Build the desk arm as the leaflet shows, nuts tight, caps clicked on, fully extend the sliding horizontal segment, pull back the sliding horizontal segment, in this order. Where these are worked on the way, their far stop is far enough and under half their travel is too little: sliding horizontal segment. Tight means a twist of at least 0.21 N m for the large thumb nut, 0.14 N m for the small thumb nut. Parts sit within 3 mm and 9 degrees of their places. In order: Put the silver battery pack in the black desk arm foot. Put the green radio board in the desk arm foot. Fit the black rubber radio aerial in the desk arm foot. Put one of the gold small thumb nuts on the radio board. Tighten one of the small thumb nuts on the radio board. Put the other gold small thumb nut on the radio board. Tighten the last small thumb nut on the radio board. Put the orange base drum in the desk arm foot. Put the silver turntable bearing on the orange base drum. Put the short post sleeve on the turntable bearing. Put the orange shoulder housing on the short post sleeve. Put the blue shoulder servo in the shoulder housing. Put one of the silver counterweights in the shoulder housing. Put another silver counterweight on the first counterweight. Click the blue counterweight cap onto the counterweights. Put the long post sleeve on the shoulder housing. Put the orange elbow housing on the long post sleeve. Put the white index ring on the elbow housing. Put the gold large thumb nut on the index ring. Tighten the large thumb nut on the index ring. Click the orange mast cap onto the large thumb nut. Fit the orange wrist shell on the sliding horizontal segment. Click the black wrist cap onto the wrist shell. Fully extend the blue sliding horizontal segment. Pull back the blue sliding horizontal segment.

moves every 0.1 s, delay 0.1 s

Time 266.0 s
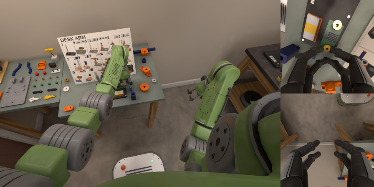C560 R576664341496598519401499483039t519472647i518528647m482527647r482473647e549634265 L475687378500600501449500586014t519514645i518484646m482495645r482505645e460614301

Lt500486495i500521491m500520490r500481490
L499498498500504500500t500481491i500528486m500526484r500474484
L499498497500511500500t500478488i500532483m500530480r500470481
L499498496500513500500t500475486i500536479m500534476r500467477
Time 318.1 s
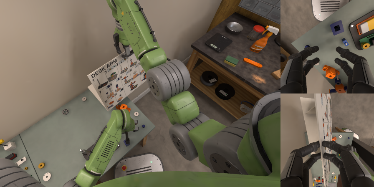C560 R483620372499600498567499426000t518481643i518493640m482494640r482482643e519581306 L479696306505599513402507484045t518530646i518470647m482470647r482530647e444642227

L476494503501497499500
L476493504501497499500
L476493504501497499500
L477493505501497500500
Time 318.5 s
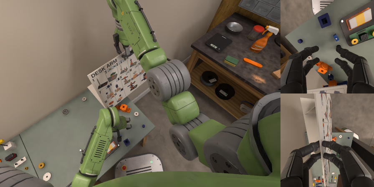C560 R483620372499600498567499426000t518481643i518493640m482494640r482482643e519581307 L469694308507599514403509480045t518530646i518470647m482470647r482530647e445641224

L477494506501497500500
L476494506501497500500
L476494504
L476493503501498500500
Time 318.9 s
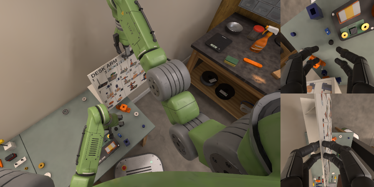C560 R483620372499600498567499426000t518481643i518493640m482494640r482482643e519581306 L459691310507599516403511476045t518530646i518470647m482470647r482530647e447641224

L476494503
L475494504500498500500
L468492507500498500500
L459490512501498500500
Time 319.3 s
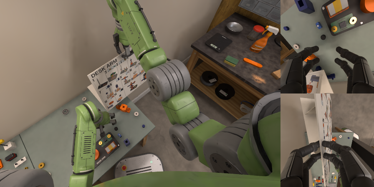C560 R483620372499600498567499426000t518481643i518493640m482494640r482482643e519581307 L448689313507598516404512474045t518530646i518470647m482470647r482530647e450641226

Rt501520490i499477482m499474478r499534480 L455492518501498501500
L456497524501497501500
L460503530501497502500
L464508534501497502500
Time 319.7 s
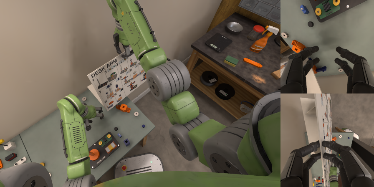C560 R483620372499600498567499426000t519481643i518493640m482494640r482482643e519581306 L430688322507598518405512471045t518530646i518470647m482470647r482530647e449641238

L468511538501498502500
L470513540501498502500
L472514541501497503500
L473514540501496503500
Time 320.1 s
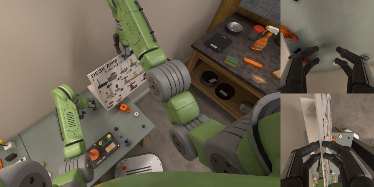C560 R483620371499600498567499426000t519481643i518493640m482494640r482482643e519581306 L417693338504598518406510468045t518530646i518470647m482470647r482530647e442640254

L474513539500494504500
L475513537499492504500
L476512537498489504500
L477511536497487505500
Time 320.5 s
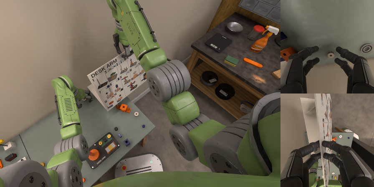C560 R483620371499600498567499426000t519481643i518493640m482494640r482482643e519581306 L406699354498599516410505458045t518530646i518470647m482470647r482530647e436636271

L481509532497487505500
L485507525498489504500
L491503515499493503500
hold
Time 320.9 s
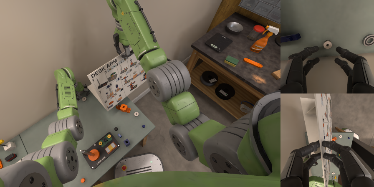C560 R483620371499600498567499426000t519481643i518493640m482494640r482482643e519581305 L398703364491599511417499445045t518530646i518470647m482470647r482530647e431628284

hold
hold
hold
hold
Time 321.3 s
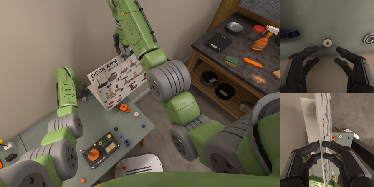C560 R483620371499600498567499426000t519481643i518493640m482494640r482482643e519581306 L398703364491599511417499444045t518530646i518470647m482470647r482530647e431628285

hold
hold
hold
L502498499
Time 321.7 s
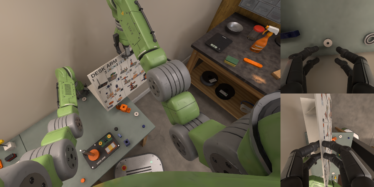C560 R483620371499600498567499426000t519481643i518493640m482494640r482482643e519581306 L398703364491599511417498444045t518530646i518470647m482470647r482530647e431628284

hold
L502498498
hold
hold
L500510498t500502500i500498500m500498500r500502500
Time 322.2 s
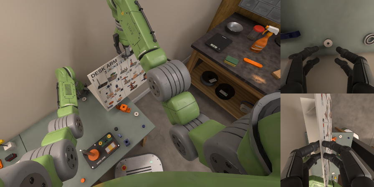C560 R483620371499600498567499426000t519481643i518493640m482494640r482482643e519581306 L399702364491599511417499444045t518530646i518470647m482470647r482530647e431628284

L499520497t500504500i500496500m500496500r500504500
L499525497i500497500
L500522498
L501513498
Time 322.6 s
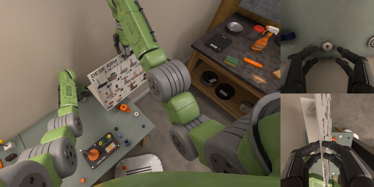C560 R483620371499600498567499426000t519481643i518493640m482494640r482482643e519581306 L398711364491599511417498444051t518534646i518467647m482467647r482533647e430627286

hold
hold
Li500499500
L501500498
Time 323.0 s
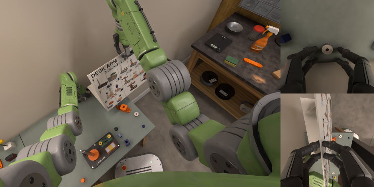C560 R483620371499600498567499426000t519481643i518493640m482494640r482482643e519581306 L398713364491599511417499444051t518534646i518467646m482467647r482533647e430627287

hold
Li500499501
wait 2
Lt500495500i500505500m500505500r500494500
Lt500489500i500510500m500511500r500489500
Lt500488500i500512500m500512500r500488500
L501499498t500488500i500512500m500512500r500488500
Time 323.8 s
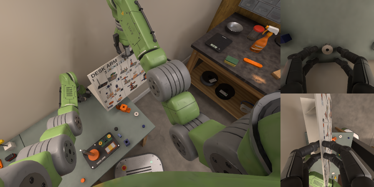C560 R483620371499600498567499426000t519481643i518493640m482494640r482482643e519581306 L398713364491599511417499444039t518526646i518471647m482473647r482526647e430627287

Lt500496500i500511500m500505500r500495500
Lt500495500i500505500m500505500r500495500
Lt500495499i500507498m500506498r500494498
Lt500489495i500515494m500514494r500486494
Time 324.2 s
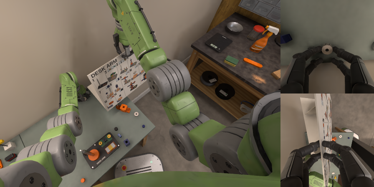C560 R483620371499600498567499426000t519481643i518493640m482494640r482482643e519581306 L398712364491599511417499444026t518520647i518478647m482482647r482518647e430628286

Lt500485493i500522490m500519491r500481491
Lt500488495i500518493m500511495r500489495
Lt500493498i500510497m500498502r500502502
Lt500495499i500508498m500495503r500505503
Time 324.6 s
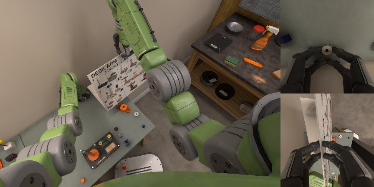C560 R483620371499600498567499426000t519481643i518493640m482494640r482482643e519581306 L398713363491599511417499444023t518519646i518479646m482494641r482506642e430628286

Lm500496502r500504502
Lt500494498
hold
hold
hold
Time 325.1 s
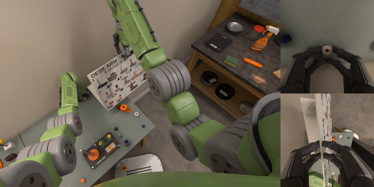C560 R483620371499600498567499426000t519481643i518493640m482494640r482482643e519581306 L398713364491599511417498444025t518520646i518479646m482489644r482510644e430628286

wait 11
Rt499520490i501477481m501474479r501535480
hold
hold
hold
L507495489501500500500
L514491478502500501500
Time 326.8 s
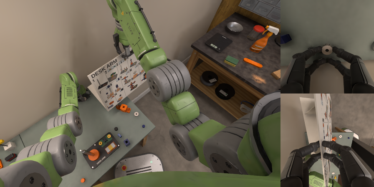C560 R483620371499600498567499426000t518481643i518493639m482494640r482482643e519581306 L398712363491599511417499444025t518520646i518479646m482489644r482510644e431629284

L521487466503500502500t500493497i500509497m500501499r500499499
L525481461503500502500t500491496i500512496m500503498r500496498
L527476459503500501500t500490496i500514495m500505497r500495497
L525472463502500500500t500489496i500516494m500506497r500494497
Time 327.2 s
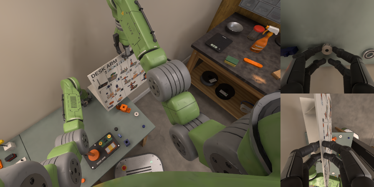C560 R483620371499600498567499426000t518481643i518493639m482494640r482482643e519581306 L406706350489598515417499444024t518519646i518479646m482491643r482508643e440639264

L522467468500500498500t500488495i500518493m500506497r500494497
L519463472499500496500t500486495i500520492m500507497r500493497
L523465471498500496500
L529471467497500497500
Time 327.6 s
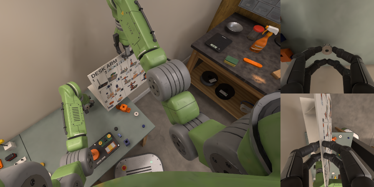C560 R483620371499600498567499426000t518481643i518493639m482494640r482482643e519581306 L415693338492598517417502445023t518519646i518479646m482494641r482506641e444641252

L533478464496500498500
L534483463
L535485463497500500500
L535487463497500501500
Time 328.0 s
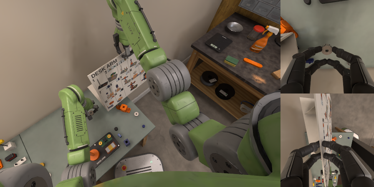C560 R483620371499600498567499426000t518481643i518493639m482494640r482482643e519581306 L428685324493599514417502444023t518518646i518479646m482494641r482506641e448640239

L537490466497500501500
L539495470498500501500
L542506480500500501500
L545517489501500501500
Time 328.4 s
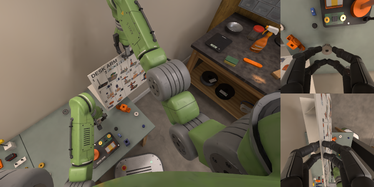C560 R483620372499600498567499426000t518481643i518493639m482494640r482482643e519581306 L443682311491599511417499445023t518518646i518479646m482494641r482506641e448640228

L544525501503500502500
L542529509504500502500
L541531512
L541532510502500499500
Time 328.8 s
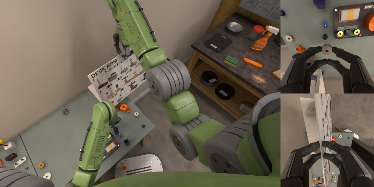C560 R483620372499600498567499426000t518481643i518493639m482494640r482482643e519581307 L460692312487598515417498444023t518518646i518479646m482494641r482506641e446643230

L540531506501500498500
L539529501499500497500
L533524498497500497500
L525518497497500497500
